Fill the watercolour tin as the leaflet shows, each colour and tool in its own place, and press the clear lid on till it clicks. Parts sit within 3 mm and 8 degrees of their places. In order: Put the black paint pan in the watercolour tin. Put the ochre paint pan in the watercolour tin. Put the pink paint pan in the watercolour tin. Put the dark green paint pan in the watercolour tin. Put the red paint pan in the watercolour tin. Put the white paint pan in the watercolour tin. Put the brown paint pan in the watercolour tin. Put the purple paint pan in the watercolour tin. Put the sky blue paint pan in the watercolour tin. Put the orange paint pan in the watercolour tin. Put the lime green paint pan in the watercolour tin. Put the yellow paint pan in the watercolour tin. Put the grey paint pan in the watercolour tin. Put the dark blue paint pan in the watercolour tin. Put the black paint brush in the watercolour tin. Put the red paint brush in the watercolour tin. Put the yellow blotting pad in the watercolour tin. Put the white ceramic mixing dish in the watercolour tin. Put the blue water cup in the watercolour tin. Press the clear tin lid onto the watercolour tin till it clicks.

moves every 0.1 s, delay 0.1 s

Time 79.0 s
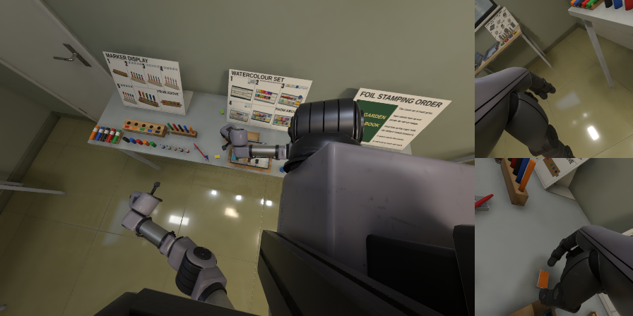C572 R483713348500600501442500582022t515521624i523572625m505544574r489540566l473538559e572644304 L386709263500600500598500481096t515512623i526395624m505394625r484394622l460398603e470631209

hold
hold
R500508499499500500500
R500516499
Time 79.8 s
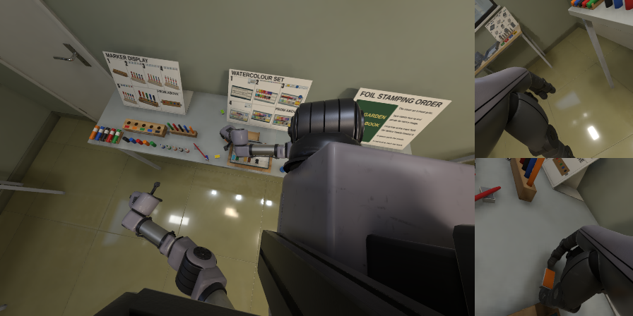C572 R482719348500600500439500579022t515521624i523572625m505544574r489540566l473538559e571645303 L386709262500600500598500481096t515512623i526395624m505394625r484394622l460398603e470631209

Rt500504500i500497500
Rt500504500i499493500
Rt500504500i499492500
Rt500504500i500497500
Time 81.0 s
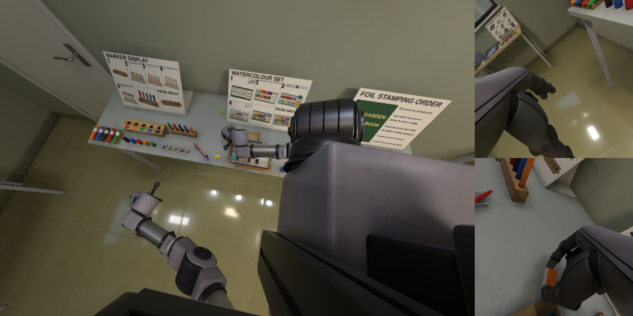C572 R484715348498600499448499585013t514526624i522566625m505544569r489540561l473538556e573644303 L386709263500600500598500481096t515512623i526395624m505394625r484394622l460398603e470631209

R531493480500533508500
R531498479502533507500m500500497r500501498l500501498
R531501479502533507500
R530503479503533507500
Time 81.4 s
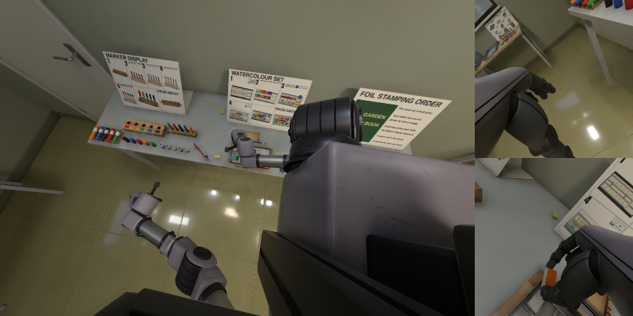C572 R495711340487599503492496600013t515526624i522565625m505544566r488540558l473538554e579643289 L386709263500600500598500481096t515512623i526395624m505394625r484394622l460398603e470631209

R525506483503528505500t502512497m500501498r500501498l500501498
R518508487503521504500
R509506493502512502500
hold
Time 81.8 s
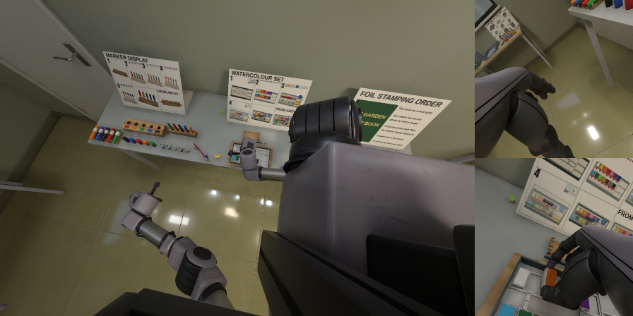C572 R506713333481597514533493594014t515526624i522566625m505545563r488542556l472539551e579643276 L385709262500600500598500481096t515512623i526395624m505394625r484394622l460398603e470631209

R500501500
hold
hold
R499500501
R498500501
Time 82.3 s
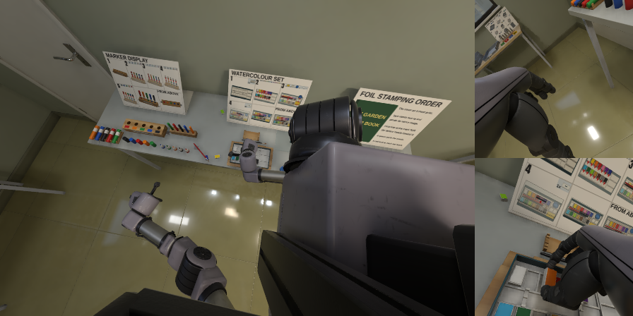C572 R507714332482597515537492593014t515526624i522566625m505545563r488542556l472540551e579643275 L386709262500600500598500481096t515512623i526395624m505394625r484394622l460398603e470631209

R498504501500500499500
R499508500
R499507500
R500505500
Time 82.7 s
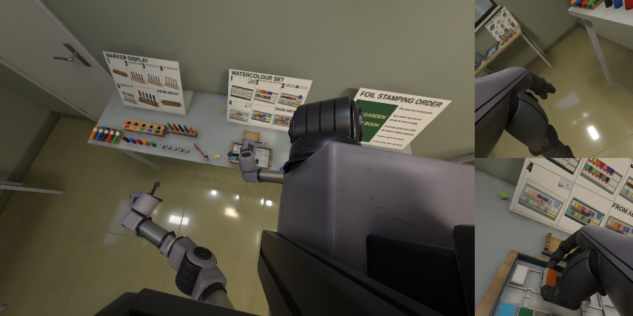C572 R506716333483597515537492593014t515526624i522566625m505545563r488542556l472540551e577644276 L386709262500600500598500481096t515512623i526395624m505394625r484394622l460398603e470631209

R501503498499500499500
R502501497498500497500
R499501500494501491500
R497503502491502486500t502509498i499491497r500501500l500501500
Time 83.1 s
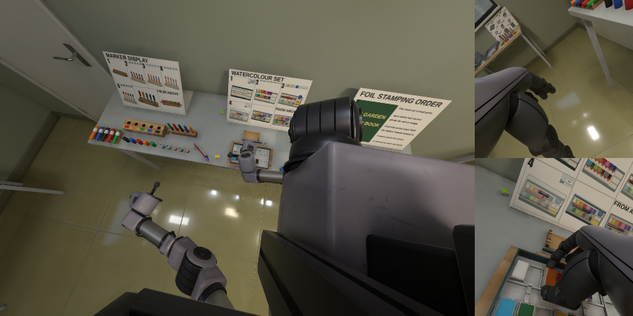C572 R506717332484598514536492593014t515526624i522566625m505545563r488542556l472540551e577644275 L386709262500600500598500481096t515512623i526395624m505394625r484394622l460398603e470631209

R497501502493501490500t501503499i500497499
R499500500t500499500i500499500r500499500l500499500
Ri500501500r500499500l500499500
R500500500500500499500t500499500
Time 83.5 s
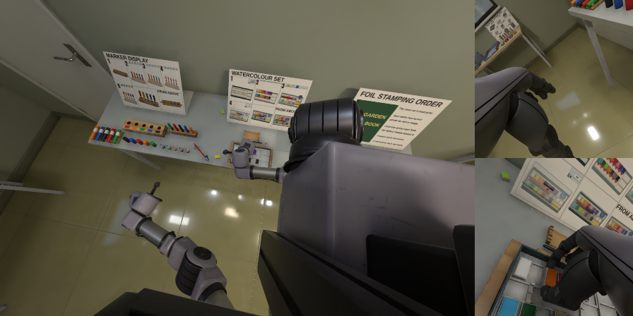C572 R506718332498600505537496593015t515525624i522567625m505545563r488542556l472540551e571647279 L386709262500600500598500481096t515512623i526395624m505394625r484394622l460398603e470631209

Rt500499500i500501500
Rt500497500i500503500
Ri500504500
hold
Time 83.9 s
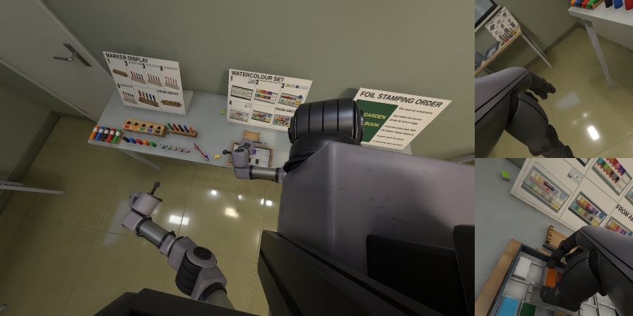C572 R506718332498600505537496593017t515524624i522567625m505545563r488542556l472539551e571647279 L386709262500600500598500481096t515512623i526395624m505394625r484394622l460398603e470631209

Ri500504500
hold
R500498500i500504501
R500496500
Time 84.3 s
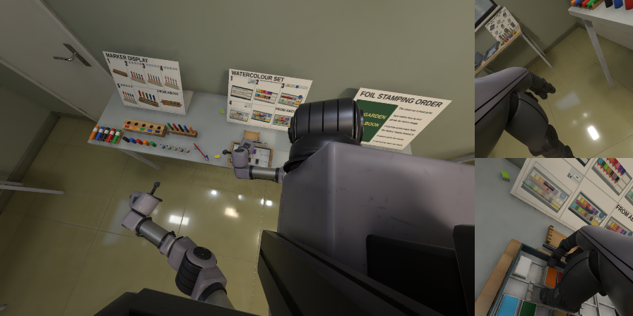C572 R506718332498600505537496593020t515522624i522569625m505545563r488542556l472539551e571647278 L386709262500600500598500481096t515512623i526395624m505394625r484394622l460398603e470631209

hold
R500499501
hold
hold
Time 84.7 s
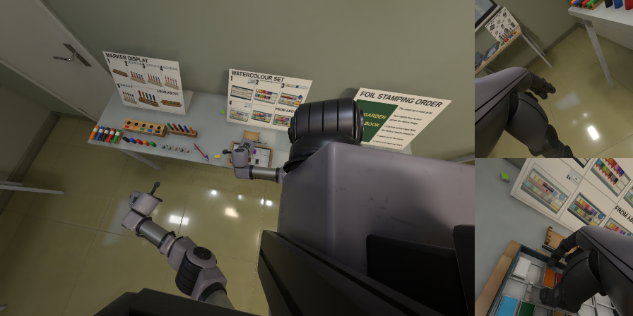C572 R506716332498600505537496593021t515522624i523571626m505545563r488542556l472539551e571647278 L386709262500600500598500481096t515512623i526395624m505394625r484394622l460398603e470631209

R500484500500499499500
R500467501500497498500t500498500i500503500m500500501r500500501
R499456503499494497500t500497500m500499505r500499505l500499504
R497452507498492495500m500500506r500499506l500499505
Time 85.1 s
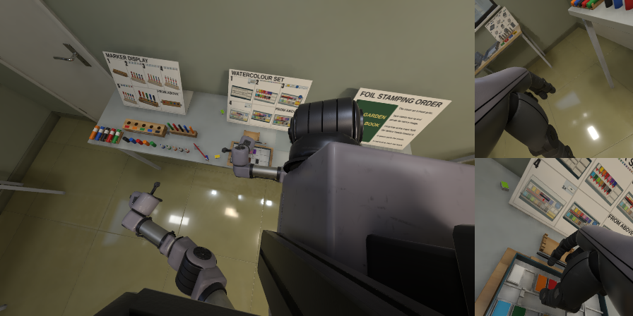C572 R506707333500600505534495594023t514521624i523573626m505545564r488542556l472539551e573646278 L386709262500600500598500481096t515512623i526395624m505394625r484394622l460398603e470631209

R492452514499492494500m500500506r500499506l500500506
R488457522499492494500m500500506r500499505l500499505
R483469533499491494500m500499505
R480483542499491493500r500500502
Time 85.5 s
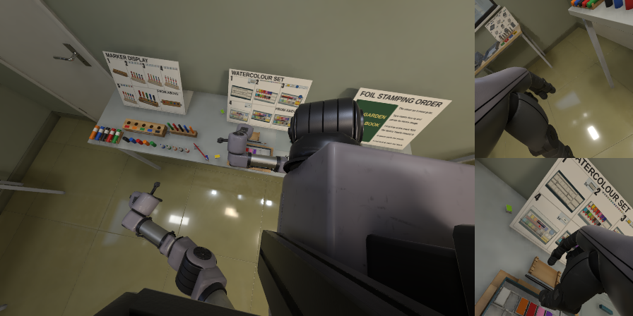C572 R503688340507600503522495598025t514519624i523574626m505544572r489540564l473538558e572647287 L385709262500600500598500481096t515512623i526395624m505394625r484394622l460398603e470631209

R477492548500492493500r500500501
R476498547500492494500r500500501
R477500546500491494500
R477500546500491494500
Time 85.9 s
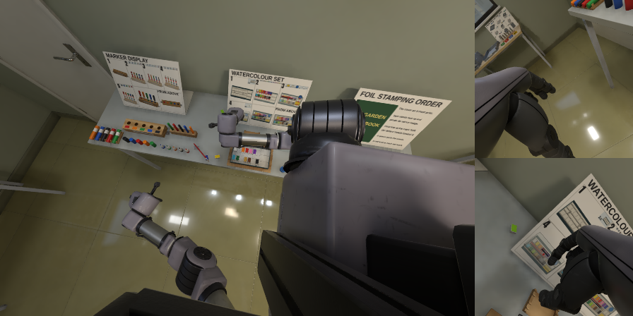C572 R493685360517598504508494599024t514519624i523574626m505543574r489540566l473537559e564645312 L386709262500600500598500481096t515512623i526395624m505394625r484394622l460398603e470631209

R476499548500492495500
R476500547501492495500
R477502546502491494500
R477507544501491494500
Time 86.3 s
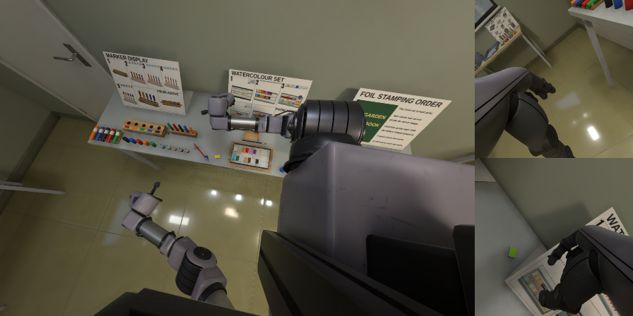C572 R483685381525597507495494600024t514519624i523574626m505543574r489540566l473537559e553641327 L386709263500600500598500481096t515512623i526395624m505394625r484394622l460398603e470631209

R479519540501491495500
R483533534502491495500
R488545522503491495500
R492549511503491495500
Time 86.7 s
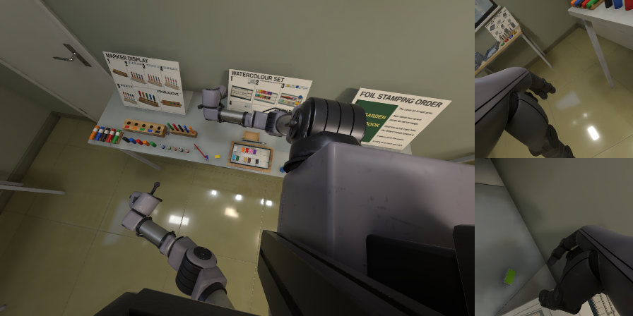C572 R475695397533594511482494598024t514519624i523574626m505543574r489540566l473537559e538641330 L386709262500600500598500481096t515512623i526395624m505394625r484394622l460398603e470631209

R495546504502492496500
R498537500502494497500
R499523498502496499500
hold
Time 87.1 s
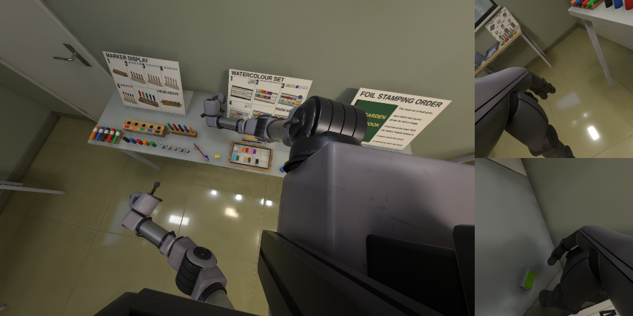C572 R474711400537591517473494596024t514519624i523574626m505543574r489540566l473537559e527643324 L386709262500600500598500481096t515512623i526395624m505394625r484394622l460398603e470631209

hold
hold
hold
hold
R500509500499500500500
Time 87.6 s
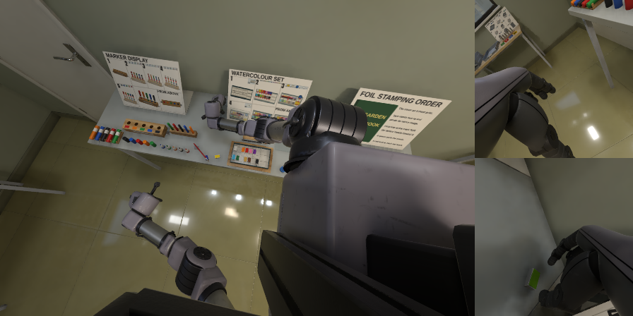C572 R474712400536591518472493596024t514519624i523574626m505543574r489540566l473537559e527644323 L386709262500600500598500481096t515512623i526395624m505394625r484394622l460398603e470631209

R499517500
R499517500
R500513500
R500507500
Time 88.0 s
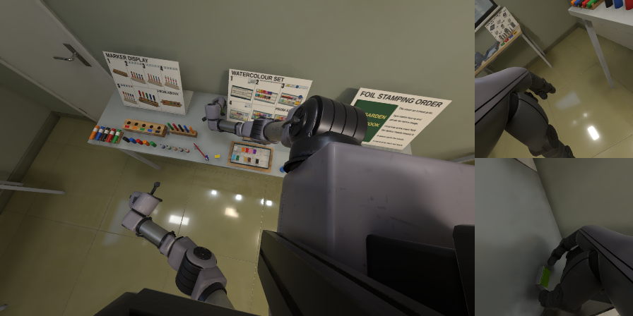C572 R473719400537591517472494596024t514519624i523574626m505543574r489540566l473537559e523644322 L385709262500600500598500481096t515512623i526395624m505394625r484394622l460398603e470631209

R500503500
R500501500
hold
Rt501503500i500497500
Rt500507500i499493500
R501492500500501500500t500510500i499490500
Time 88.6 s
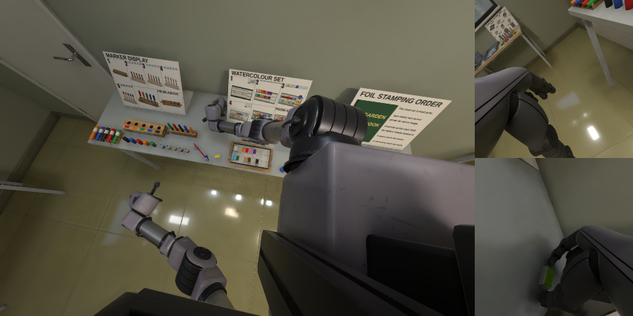C572 R473720400536592517472493596024t514519624i523573626m505543574r489540566l473537559e522643322 L386709262500600500598500481096t515512623i526395624m505394625r484394622l460398603e470631209

R501476500499502500500t501502500i500498500
R501460498499505501500t501505499i500494498m500500498r500500498l500500499
R503451495498507502500t501510498i499490497m500500497r500500497l500500497
R506451485497508502500t500501501i500497501m500500501r500500501l500500501
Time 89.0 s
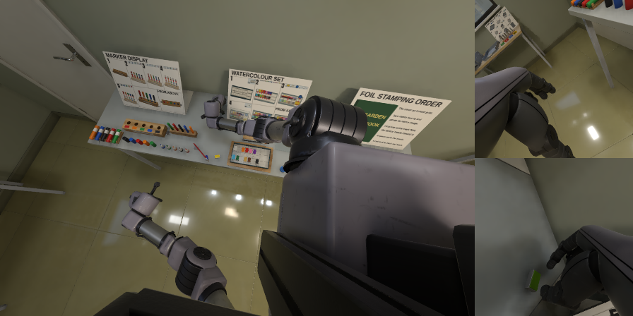C572 R474710399536592515475494597013t515527624i522566625m505543574r489540565l473537559e527643324 L386709263500600500598500481096t515512623i526395624m505394625r484394622l460398603e470631209

R510456475497509501500t499500501i500501502r500500502
R514469464497509501500t500501500i500501500m500500501r500500501l500500501
R517485456497509501500t500501500i500501500m500500501r500500501l500500501
R520495450497509501500i500501500
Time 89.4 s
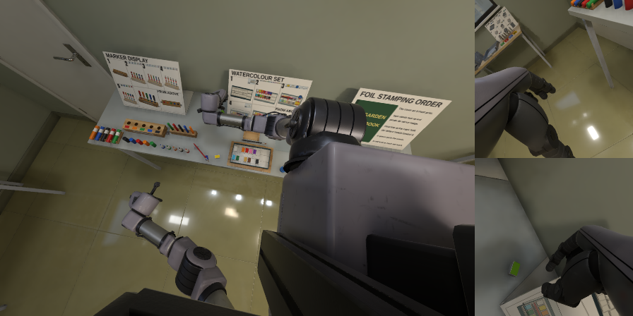C572 R478692389534594508487496599007t515531624i522562625m505543574r489540566l473537559e539643326 L385709263500600500598500481096t515512623i526395624m505394625r484394622l460398603e470631209

R520499447497510502500t500499501
R520500450497509502500
R520500449497509502500
R520501448498510502500l500500499
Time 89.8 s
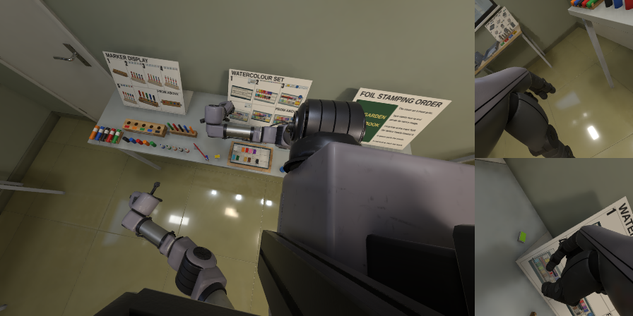C572 R486691367532595500500499600007t515531625i522563625m505543575r489540566l473537560e549647317 L386709262500600500598500481096t515512623i526395624m505394625r484394622l460398603e470631209

R519501449498510502500
R520500449497509502500
R520500449497509502500
R520505450498509502500
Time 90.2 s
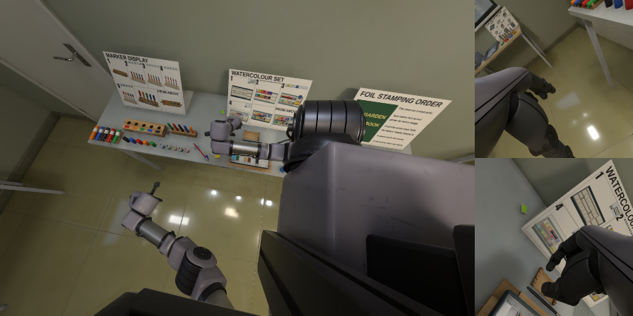C572 R495691345528596494514503599007t515531625i522563625m505543575r489540566l473537559e556651299 L386709262500600500598500481096t515512623i526395624m505394625r484394622l460398603e470631209

R519512451498509502500
R516525458498509502500
R512538470499509503500
R507543482499508503500
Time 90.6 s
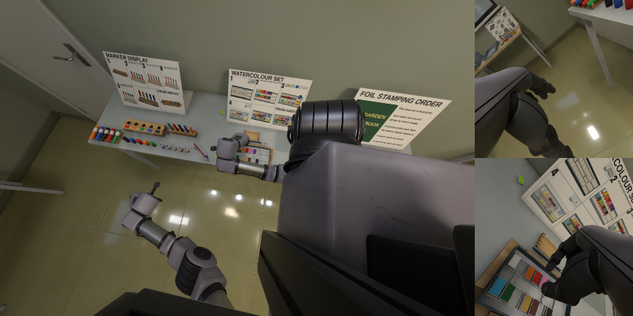C572 R502697324523597488527506596007t515531625i522563625m505543575r489540566l473537559e561650276 L386709262500600500598500481096t515512623i526395624m505394625r484394622l460398603e470631209

R504540491499507502500
R502529497499505502500
R500512500
hold
